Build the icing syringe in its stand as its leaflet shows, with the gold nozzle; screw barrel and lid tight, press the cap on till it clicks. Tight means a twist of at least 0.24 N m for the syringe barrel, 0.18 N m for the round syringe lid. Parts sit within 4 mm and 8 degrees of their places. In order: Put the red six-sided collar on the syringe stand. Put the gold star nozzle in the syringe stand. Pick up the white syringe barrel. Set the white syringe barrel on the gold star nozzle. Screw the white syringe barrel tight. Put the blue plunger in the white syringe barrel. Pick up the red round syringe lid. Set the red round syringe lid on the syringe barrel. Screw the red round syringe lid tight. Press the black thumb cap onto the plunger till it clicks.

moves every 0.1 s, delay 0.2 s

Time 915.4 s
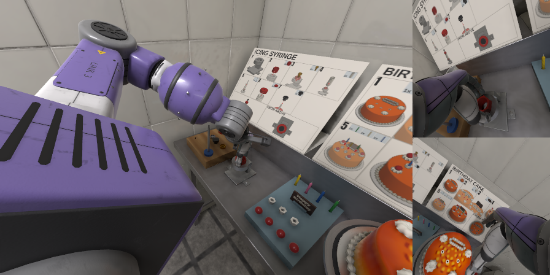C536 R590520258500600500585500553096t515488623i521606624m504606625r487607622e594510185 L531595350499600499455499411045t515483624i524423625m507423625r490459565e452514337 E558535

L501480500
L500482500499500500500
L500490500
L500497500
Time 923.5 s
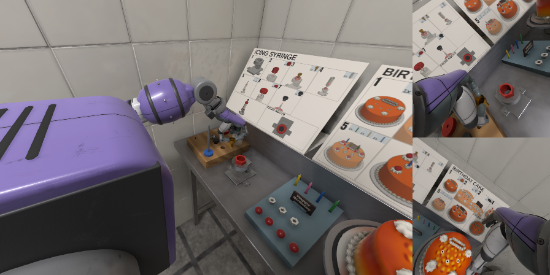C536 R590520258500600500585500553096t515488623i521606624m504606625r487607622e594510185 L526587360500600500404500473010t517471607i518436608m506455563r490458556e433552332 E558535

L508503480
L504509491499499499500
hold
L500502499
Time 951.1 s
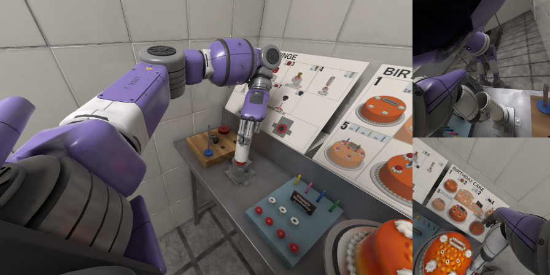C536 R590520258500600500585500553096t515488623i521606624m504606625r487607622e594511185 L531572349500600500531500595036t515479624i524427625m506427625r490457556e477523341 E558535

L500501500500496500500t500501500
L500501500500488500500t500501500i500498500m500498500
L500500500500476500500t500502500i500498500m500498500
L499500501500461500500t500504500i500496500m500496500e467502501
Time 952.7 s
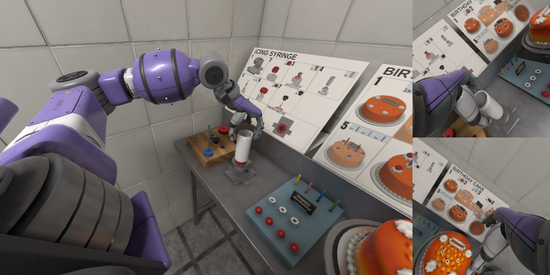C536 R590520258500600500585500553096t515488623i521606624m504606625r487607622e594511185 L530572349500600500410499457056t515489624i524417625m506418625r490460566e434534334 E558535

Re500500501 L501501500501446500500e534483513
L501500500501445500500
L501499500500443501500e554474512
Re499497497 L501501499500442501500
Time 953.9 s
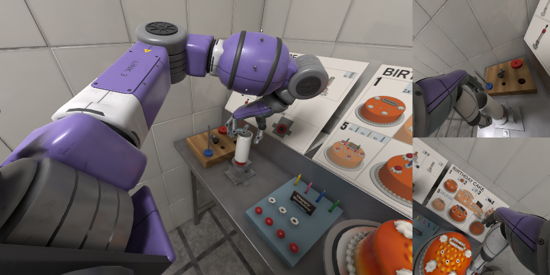C536 R590520258500600500585500553096t515488623i521606624m504606625r487607622e594510184 L530572349500600500588500453056t515489624i524417625m506418625r490460566e479514339 E558535

hold
Lt500498500i499502500m500502500
Lt500493500i499507500m500507500
Lt500488500i500512500m500511500
Lt501493499i500503499m500503499r500500499
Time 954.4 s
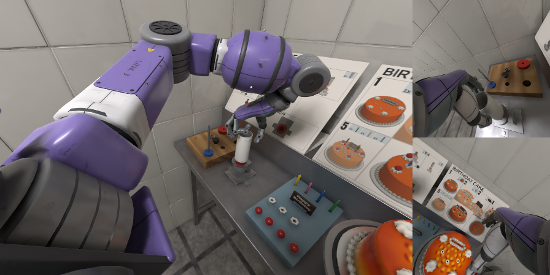C536 R590520258500600500585500553096t515488623i521606624m504606625r487607622e594510185 L530572349500600500591500460054t515488624i524418625m506419625r490460566e481513338 E558535

Lt500501500i500501500m500501500r500499500
Lt500502500i500501500m500503500
Lt501487498i499509499m500508499r500500499
Lt503471493i499515497m500514496r500500497
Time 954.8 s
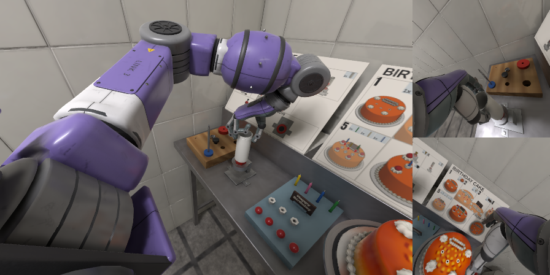C536 R590520258500600500585500553096t515488623i521606624m504606625r487607622e594510184 L530572349500600500591500459042t515482624i524424625m506425625r490459566e481513338 E558535

L500500500500501500500t504462487i498519495m499516494
L500500500500509500500t503466489i498518496r500500497e497496499
L500500500500520500500t503468490r500500497
L499500500500534500500t502472491i498517496m500515495
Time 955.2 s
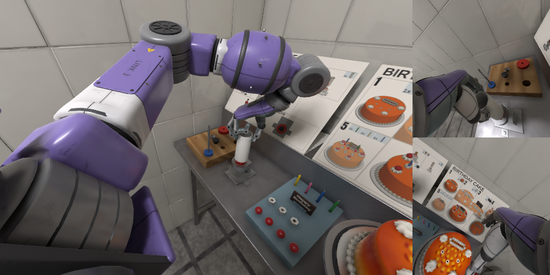C536 R590520258500600500585500553096t515488623i521606624m504606625r487607622e594510184 L530572349500600500589500455035t515478624i524427625m505429625r490459563e480513338 E558535

L499500500500545500500t501476493i499514497m501512496r500500497e471501503
L499500499500551500500t500480495i499512497m501509497
L499501499500554500500t500484496i499510498m501508498r500499497e455522505
L499501500500554500500t500486497i498509498m500507498r500499497
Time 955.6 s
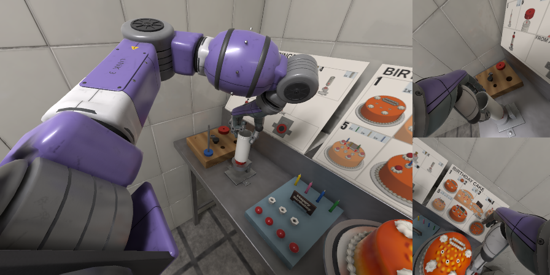C536 R590520258500600500585500553096t515488623i521606624m504606625r487607622e594510185 L530572349500600500547500412036t515479624i524427625m506429625r490459559e469513339 E558535

L499501500500553500500t500487498i498508499m500506499e447533499
L500501500500553500500t500485497m500507498r500499498
L499501501499552500500t500482496i499510498m500508498
L499501501499553500500r500499499
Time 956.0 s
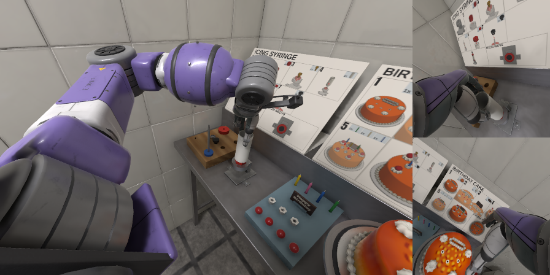C536 R590520258500600500585500553096t515488623i521606624m504606625r487607622e594510184 L530572349500600500480500402037t515480624i524427625m506429625r490458557e453523340 E558535

L499501501499553500500t500483496
L499501501499553499500
L500501502499552499500
L500501502499551500500
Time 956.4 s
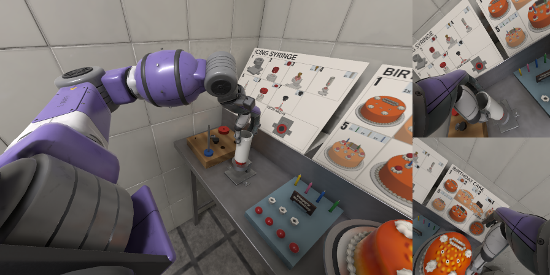C536 R590520258500600500585500553096t515488623i521606624m504606625r487607622e594510184 L530572349499600501412500453036t515480624i524427625m506429625r490457555e434534334 E558535

L500501501499551500500
L500501501498551500500
L500501501499552500500
L501501501499551500500
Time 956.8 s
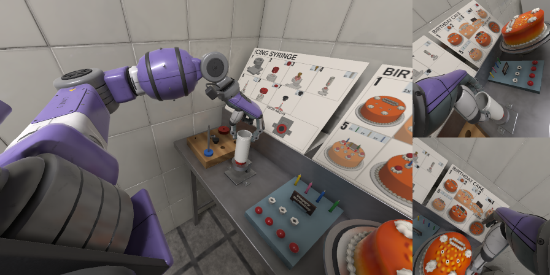C536 R590520258500600500585500553096t515488623i521606624m504606625r487607622e594510185 L530572349500600501401500517036t515480624i524427625m506429625r490457555e436533335 E558535

L501501500499547500500e539487510
L501501500500540500500
L500501500501534501500
L500500500500530501500
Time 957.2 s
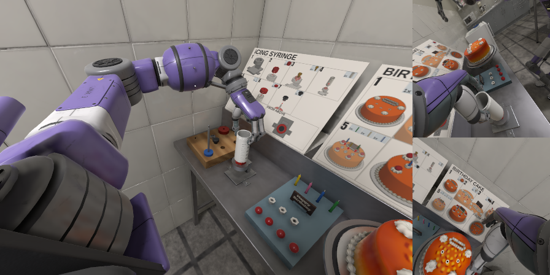C536 R590520258500600500585500553096t515488623i521606624m504606625r487607622e594510185 L530572349501600500443501582036t515480624i524427625m506429625r490457555e453528340 E558535

L501500500500529501500t500482496
L501501500500529500500
L501500500501529500500t498481496e528491500
L500500500501529501500t496481496i499511498
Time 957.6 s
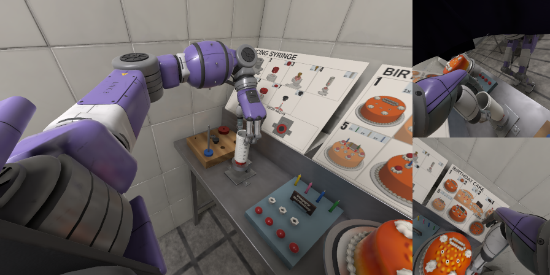C536 R590520258500600500585500553096t515488623i521606624m504606625r487607622e594510185 L530572349501600499483501599036t518480624i524427625m506430625r490457555e466527342 E558535

L500500500501530501500
L500500499500523500500t492482496
L500500500500511500500
Lt488483496m501506498
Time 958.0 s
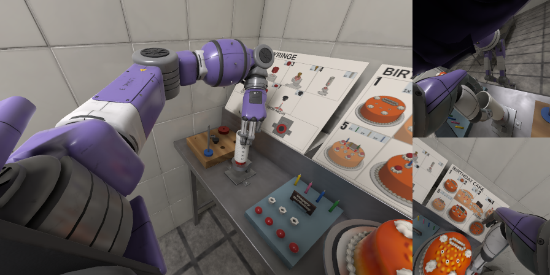C536 R590520258500600500585500553096t515488623i521606624m504606625r487607622e594510185 L531572349500600500519500598035t522479624i523427626m505430625r490457555e474524341 E558535

Lt487484496i500511498
Lt491485496i500510498m501505498
Lt494493498i500505499m501503499
Lt501500500i499500500m500501500
Lt500501500i499499500m500499500
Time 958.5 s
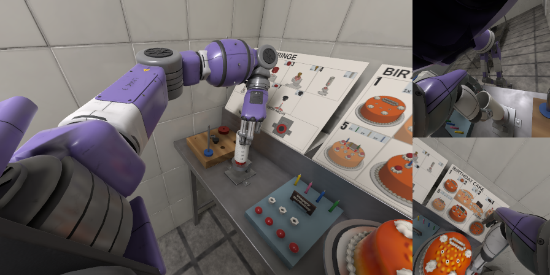C536 R590520258500600500585500553096t515488623i521606624m504606625r487607622e594510185 L531572349500600500523500597036t522479624i524427626m505430625r490457555e476524341 E558535

Lt500501500i500498500m500498500
Lt499501500i500498500m500497500
Lt500503500i500497500m500496500
Lt497508500i500492500m501489500r500502504
Lt495507500i500494500r500503506
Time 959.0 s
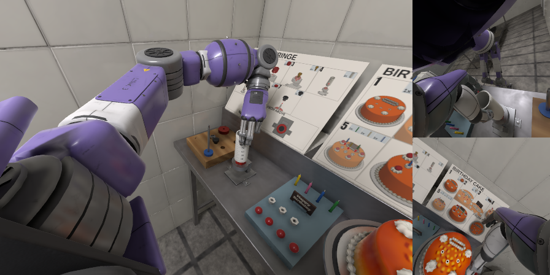C536 R590520258500600500585500553096t515488623i521606624m504606625r487607622e594510185 L531572349500600500524500597040t522482624i523424626m505428625r490457555e476524341 E558535

Lt494505500r500502508
hold
Lr500500504
L500499500t499500500
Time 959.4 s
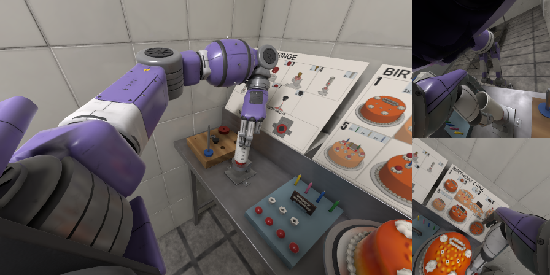C536 R590520258500600500585500553096t515488623i521606624m504606625r487607622e594510185 L531572349500600500524500597056t518488624i523417626m506418625r490460561e476524341 E558535

L500493500r500500502
L500483501
L497479502500498500500e499491499
L493478504500494500500e493490499
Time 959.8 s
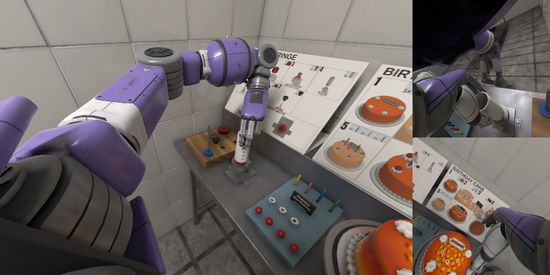C536 R590520258500600500585500553096t515488623i521606624m504606625r487607622e594510184 L531570349500600500524500597057t516489624i523417626m506417625r490460566e476523341 E558535

L490485506500486500500e484495500
L490492507500476500500e477499501
L489499507500471500500
L487500508500469500500
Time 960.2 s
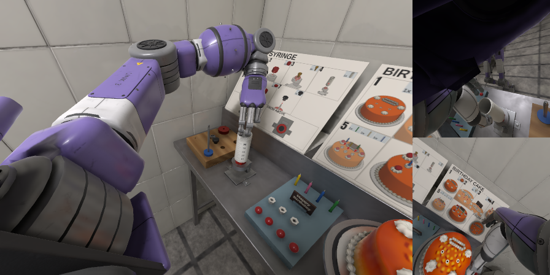C536 R590520258500600500585500553096t515488623i521606624m504606625r487607622e594510185 L528563351500600500514500599057t516489624i523417626m506417625r490460566e472521341 E558535

L486500508500470500500
L485500508499470500500
L485500508499470500500
L486500509500470500500
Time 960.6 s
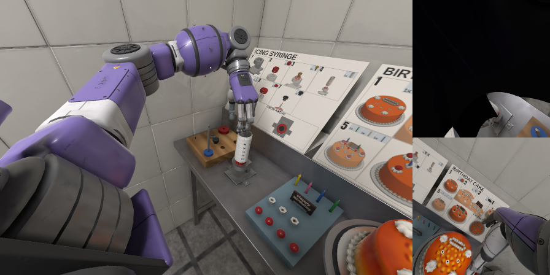C536 R590520258500600500585500553096t515488623i521606624m504606625r487607622e594510185 L523562354500600501470499595057t516489624i523417626m506417625r490460566e459523341 E558535

L486501509500470499500
L485501509500470499500
L485500509500470500500
L485499509500470500500
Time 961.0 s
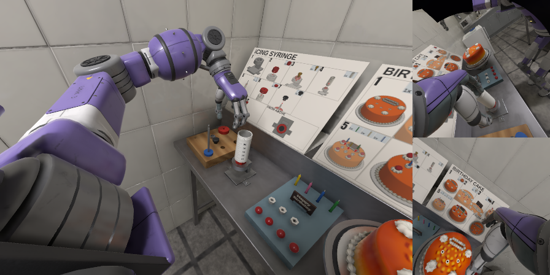C536 R590520258500600500585500553096t515488623i521606624m504606625r487607622e594510185 L517562358500600500431500572057t516489624i523417626m506417625r490460566e444528338 E558535

L485499509500469500500
L485500509500470500500
L486500509500470500500
L486500509500470500500
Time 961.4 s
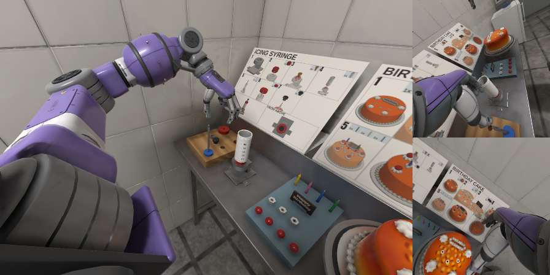C536 R590520258500600500585500553096t515488623i521606624m504606625r487607622e594510185 L510562362500600500406500534057t516489624i523417626m506417625r490460566e432534333 E558535

L488500508500471500500
L492500505500471500500
L494505504500479500500
L493511504500490500500
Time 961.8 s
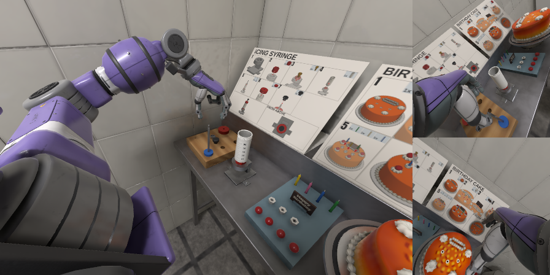C536 R590520258500600500585500553096t515488623i521606624m504606625r487607622e594510185 L504562366500600500401500485057t516489624i523417626m506417625r490460566e422540326 E558535

L493511504
L497506501
hold
hold
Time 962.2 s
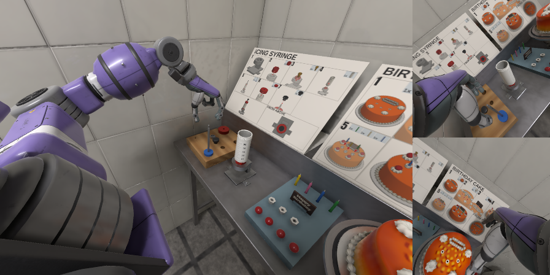C536 R590520258500600500585500553096t515488623i521606624m504606625r487607622e594510185 L502565368500600500404500471057t516489624i523417626m506417625r490460566e419541325 E558535

L500501500
L500508501t499494500i500506500m500506500
L500515501t499488500i500511500m500511500
L500518500t500488500i500512500m500512500
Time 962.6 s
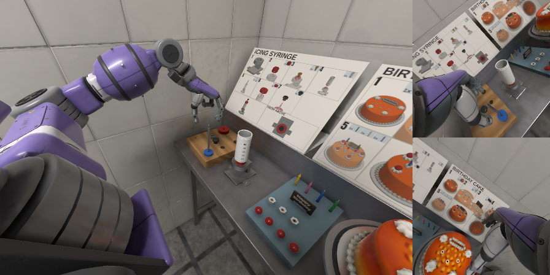C536 R590520258500600500585500553096t515488623i521606624m504606625r487607622e594510185 L501566368500600500404500471057t516489624i523417626m506417625r490460566e419541324 E558535

L500518500t500490500i500506500m500510500
L500517500t500497500i500506500m500504500
L500514500t500497500m500503500
L500508500t500497499i500504499
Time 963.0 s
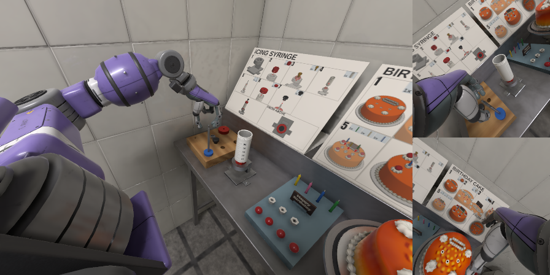C536 R590520258500600500585500553096t515488623i521606624m504606625r487607622e594510185 L501573368500600500404500471033t515477625i523429626m506430625r490460566e418541323 E558535

Lt501489497i500506498m500506498r500500498
Lt500499500i501500500m500501500r500500501
Li500498501r500500501
Lt499503501i500500501m500500501r500500501
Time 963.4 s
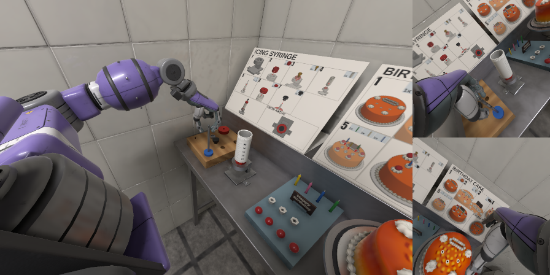C536 R590520258500600500585500553096t515488623i521606624m504606625r487607622e594510185 L501577368500600500404500471023t515472624i523434625m506433625r490460566e417542323 E558535

Lt500497500i500505500m500504500
Li500506500m500504500
Lt500496500i500506500m500504500
Lt500497501i500505500m500504501
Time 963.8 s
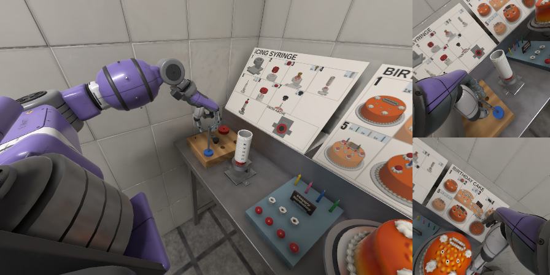C536 R590520258500600500585500553096t515488623i521606624m504606625r487607622e594510185 L502577368500600500404500471021t515472624i524435626m506435625r490460566e417542323 E558535

Lt500497501i500506500m500504501
Lt500496500i500506500m500505500
Lt500494500i500506500m500506500
Lt500494500i500506500m500506500
